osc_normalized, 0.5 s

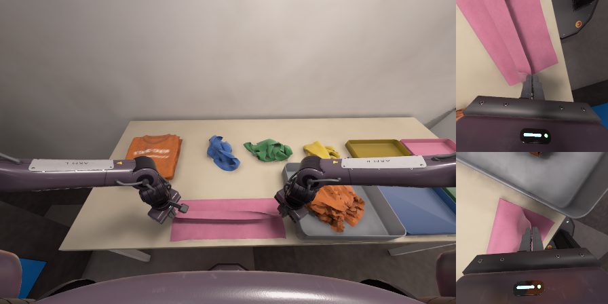R 360 -222 92, 0 0 -100, -86 -50 0, 2. L 357 223 93, 0 0 -100, -90 44 1, 2. Base. Head 0 50. Camera 132 0 754, 64 0 -77, 0 -100 0

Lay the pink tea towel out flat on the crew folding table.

[-0.254, -0.007, -0.248, -0.002, -0.007, 0.331, 0.90, -0.245, -0.016, -0.240, -0.008, 0.006, -0.323, 1.00, 0.000, 0.000, 0.000, 0.000, 0.000]
